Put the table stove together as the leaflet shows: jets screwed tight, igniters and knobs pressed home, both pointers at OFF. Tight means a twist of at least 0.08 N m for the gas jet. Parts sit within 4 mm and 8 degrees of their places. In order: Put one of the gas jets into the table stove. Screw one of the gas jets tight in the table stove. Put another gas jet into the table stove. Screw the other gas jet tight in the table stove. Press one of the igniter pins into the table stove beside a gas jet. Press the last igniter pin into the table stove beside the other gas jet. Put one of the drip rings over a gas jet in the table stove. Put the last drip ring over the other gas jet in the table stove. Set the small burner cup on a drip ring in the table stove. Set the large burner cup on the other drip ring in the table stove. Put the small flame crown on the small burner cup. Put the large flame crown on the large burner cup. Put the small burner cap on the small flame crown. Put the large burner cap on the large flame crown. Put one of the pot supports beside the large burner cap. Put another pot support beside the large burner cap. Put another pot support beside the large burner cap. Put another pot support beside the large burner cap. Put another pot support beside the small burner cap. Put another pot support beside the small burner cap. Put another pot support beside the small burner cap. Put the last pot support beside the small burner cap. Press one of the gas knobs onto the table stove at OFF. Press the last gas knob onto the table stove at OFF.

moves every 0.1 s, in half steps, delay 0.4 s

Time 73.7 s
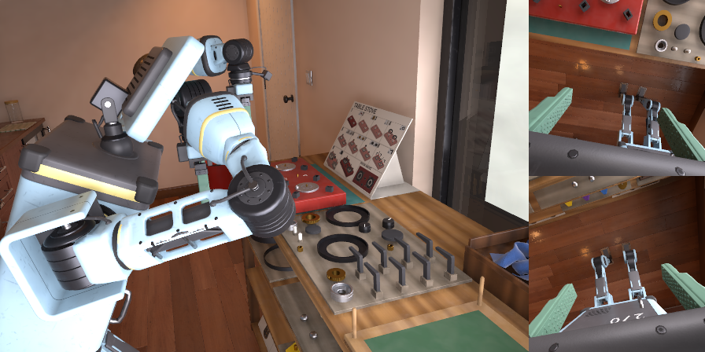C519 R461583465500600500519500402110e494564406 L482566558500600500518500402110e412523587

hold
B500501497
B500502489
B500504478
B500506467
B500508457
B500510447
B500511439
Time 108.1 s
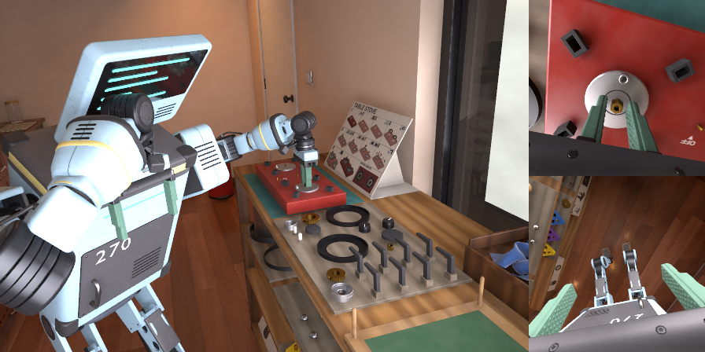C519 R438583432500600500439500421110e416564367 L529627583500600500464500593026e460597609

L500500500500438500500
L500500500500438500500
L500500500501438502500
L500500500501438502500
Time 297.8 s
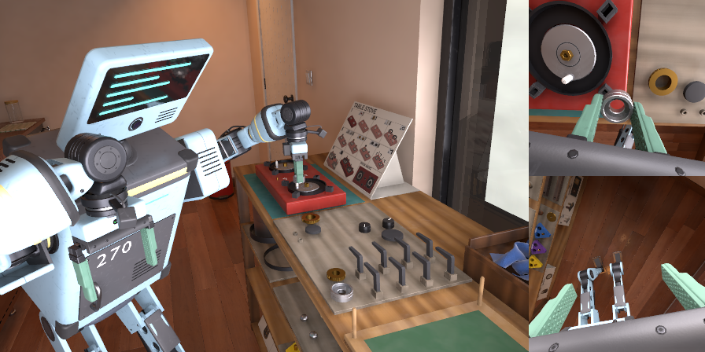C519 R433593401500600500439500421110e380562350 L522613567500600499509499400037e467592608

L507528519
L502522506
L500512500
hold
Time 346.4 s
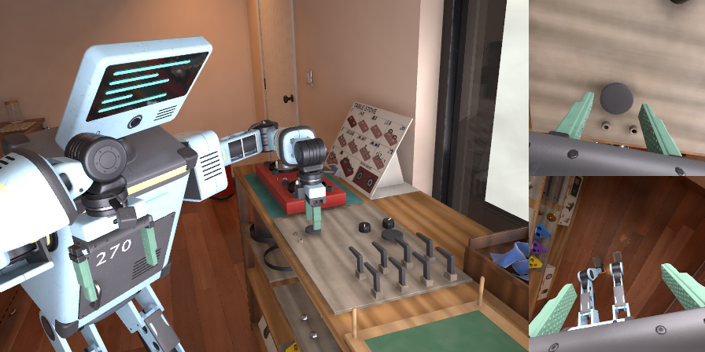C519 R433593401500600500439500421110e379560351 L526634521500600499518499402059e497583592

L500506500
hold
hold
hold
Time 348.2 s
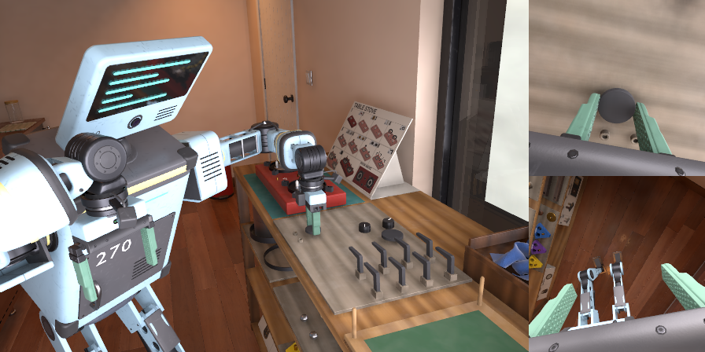C519 R433593401500600500439500421110e379560351 L526638521500600500518500402044e496584592

L500416500
L501412502
L503418514
L503428531
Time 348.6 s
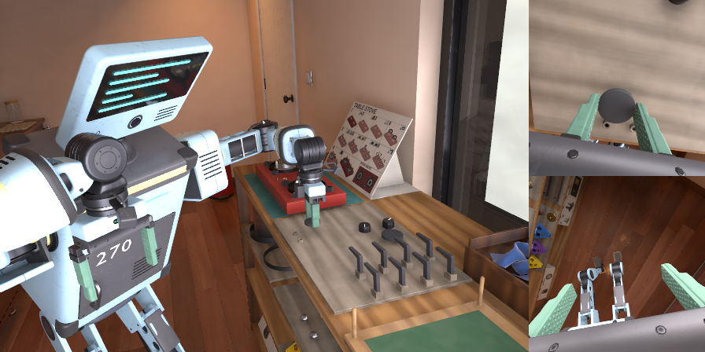C519 R433593401500600500439500421110e379560351 L526628521500600499518499402044e497583592

L503454556
L502480578502498499500
L504494588
L504496590500496500500
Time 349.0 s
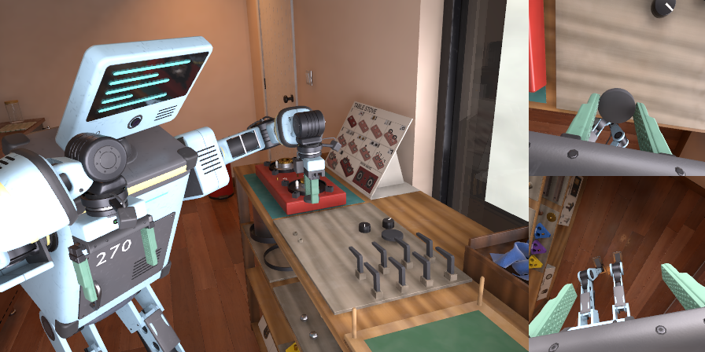C519 R433593401500600500439500421110e379560351 L526610524500600499518499402044e497581591

L504498588e447518536
L502500589e444506535
Re501498502 L504500588502498499500e443498531
L503502586502496499500
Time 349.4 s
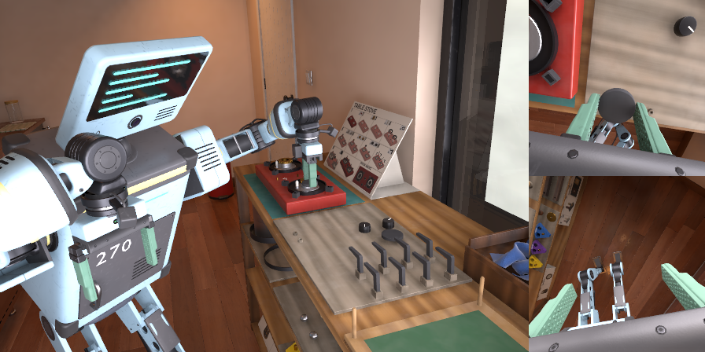C519 R433593401500600500439500421110e379560351 L527608542500600499520499402044e487586599

L503500586e449500523
L503498586500498500500
L501502587500498500500e455498516
L501508580
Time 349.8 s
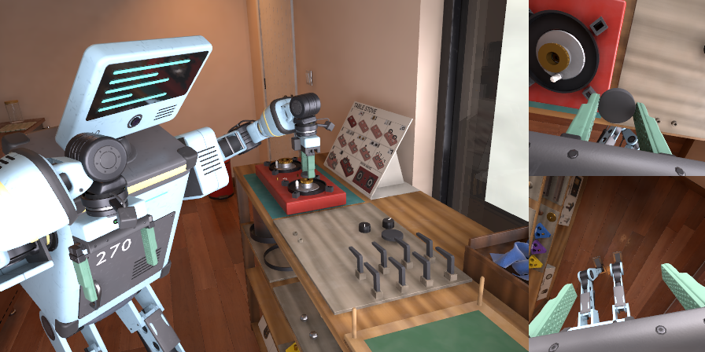C519 R433593401500600500439500421110e379560351 L528608561500600500522500402044e475587605

L501520557502498499500
L503532531
L503530514
L501520504
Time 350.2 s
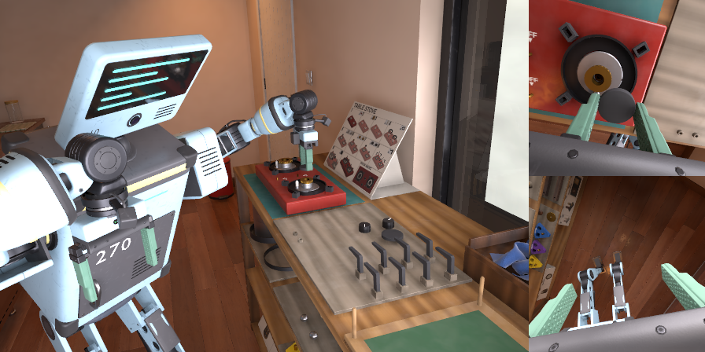C519 R433593401500600500439500421110e378559351 L528609579500600499523499403044e466587609

hold
L499502498
hold
hold
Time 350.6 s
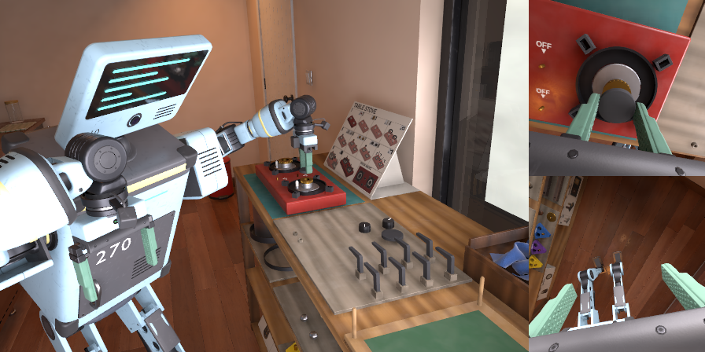C519 R433593401500600500439500421110e378559351 L529614583500600500524500403044e462588610

hold
L500504500
L498508501
L498510501
L500510500
L500510500
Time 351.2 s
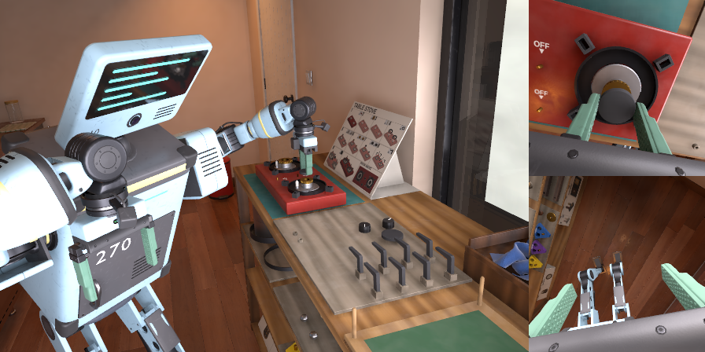C519 R433593401500600500439500421110e378559351 L529615583501600500524500403044e462588610

L500512500
L500510500
L501508502
L500506500
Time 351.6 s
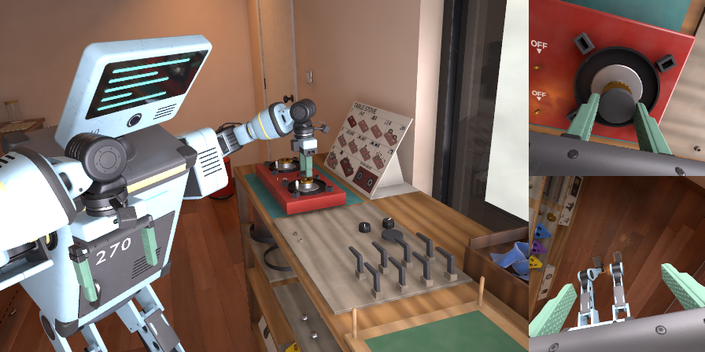C519 R433593401500600500439500421110e378559351 L529617583500600500524500403044e461589610

L500506500
L500504500
L500504500
L500504500
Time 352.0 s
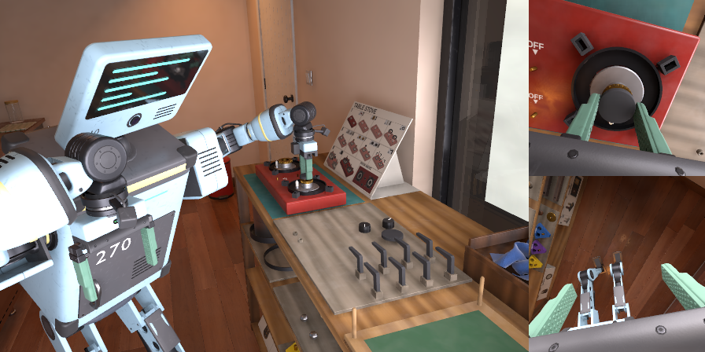C519 R433593401500600500439500421110e378559351 L529619584501600500524500403044e461589610

L498504501
hold
L498504501
L500506500
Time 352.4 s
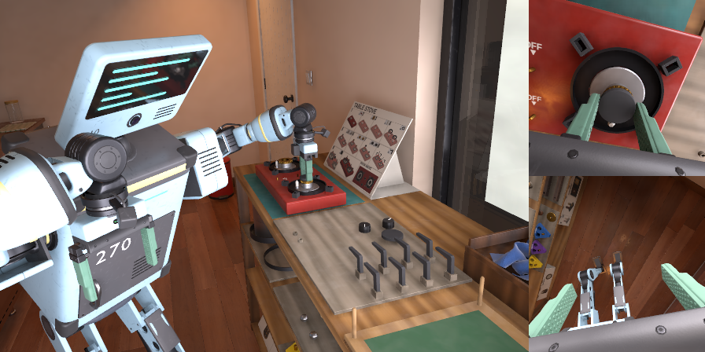C519 R433593401500600500439500421110e378559351 L529621583500600500524500403044e460589610

L500500500
hold
hold
hold
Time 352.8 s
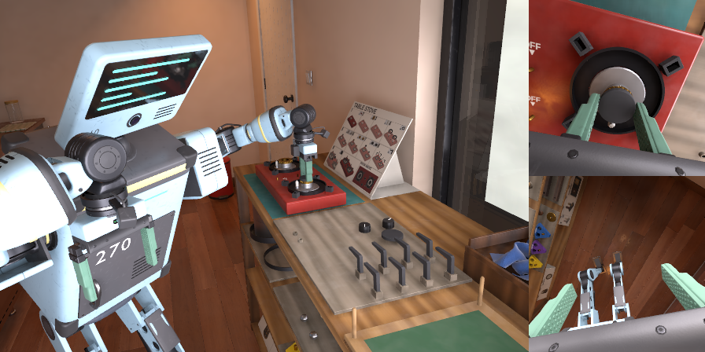C519 R433593401500600500439500421110e378559351 L529621584501600500524500403044e460590610

hold
hold
L500500500500500500525
hold
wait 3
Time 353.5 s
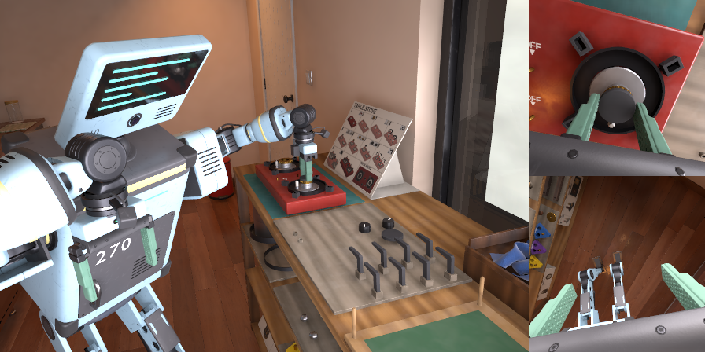C519 R433593401500600500439500421110e378559351 L529621584501600500524500403044e460590610

hold
L500488500
L502472499
L509456490
L517448477
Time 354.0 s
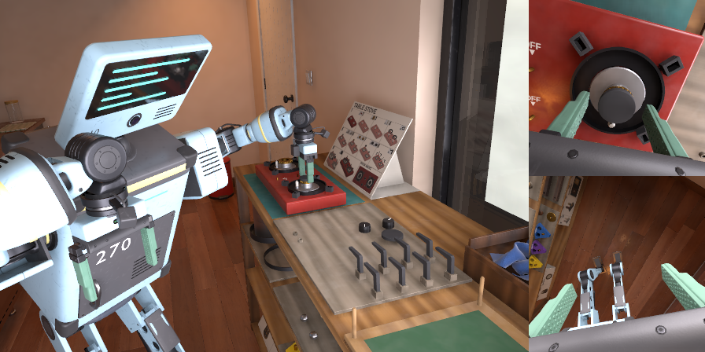C519 R433593401500600500439500421110e378559351 L528621584501600500524500403069e460590610

L531460455
L542482432
L545498423500502500500
L545504423
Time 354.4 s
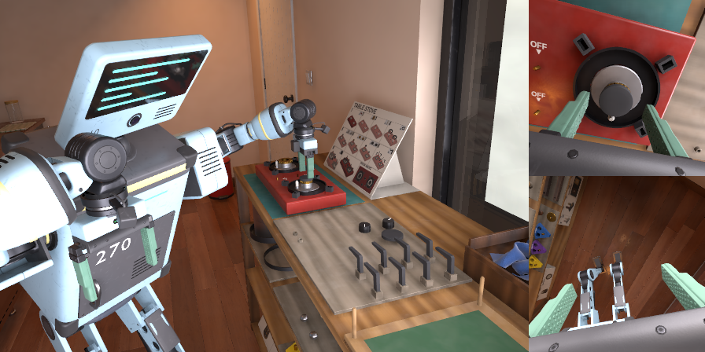C519 R433593401500600500439500421110e378559351 L530614582501600500524500403069e465588609

L547506424500502500500
L549504423
L552504424500502500500
L550506425
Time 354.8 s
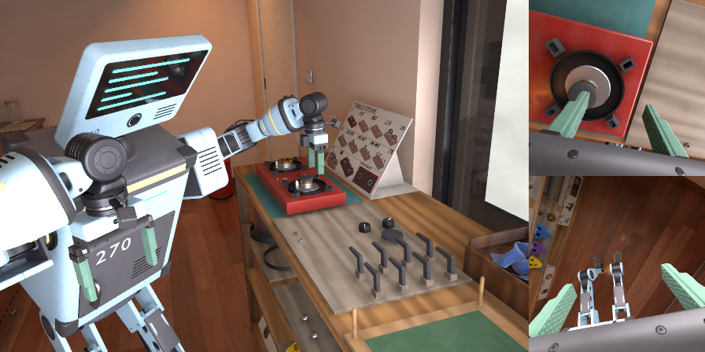C519 R433593401500600500439500421110e378559351 L538610568501600500523500403069e479585604

L547508424497502499500
L546508422
L548506421500502500500
Re500502500 L549506423e553474441
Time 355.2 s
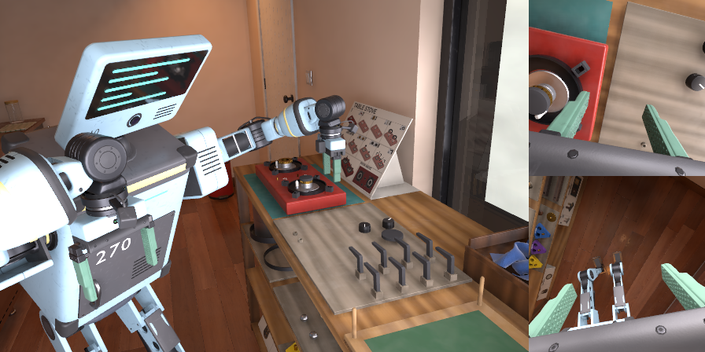C519 R433593401500600500439500421110e378559351 L549611552500600500522500402069e493582595

L548504426499502498500
L547500428499502498500
L547504428500502500500
L548504428
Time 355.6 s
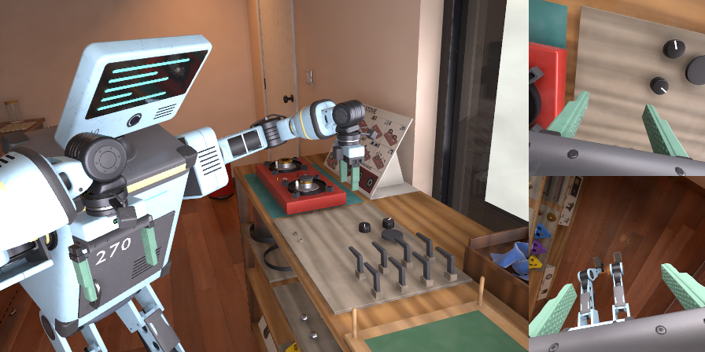C519 R433593401500600500439500421110e378559351 L559613535499600500521500402069e505578582

L547510428499502498500
L542520434
L535542449499502498500
L524562466
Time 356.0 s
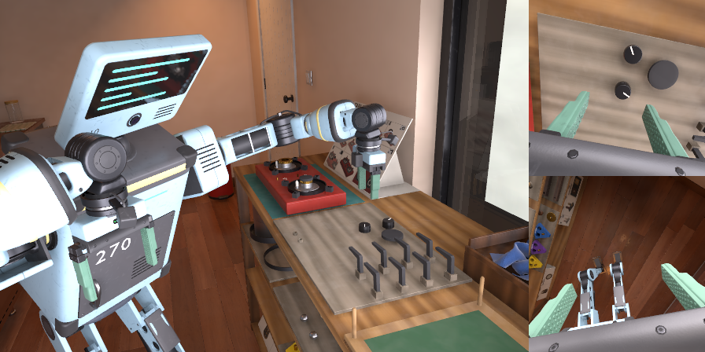C519 R433593401500600500439500421110e378559351 L569614519500600500519500402069e515573568

L513564483
L507554491e504506492
L502538495
L499522496
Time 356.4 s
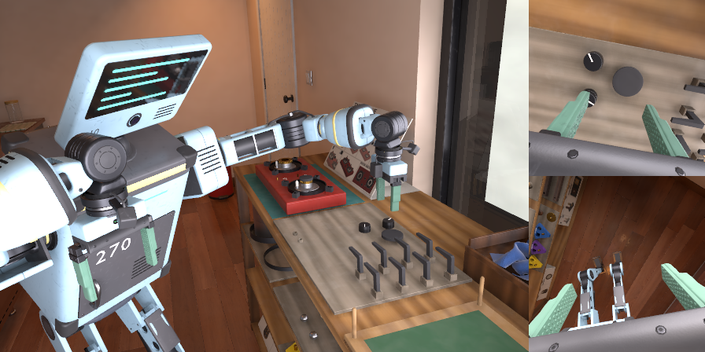C519 R433593401500600500439500421110e378559351 L578620506500600500518500402069e520573556

L497512499
L500504500
hold
hold
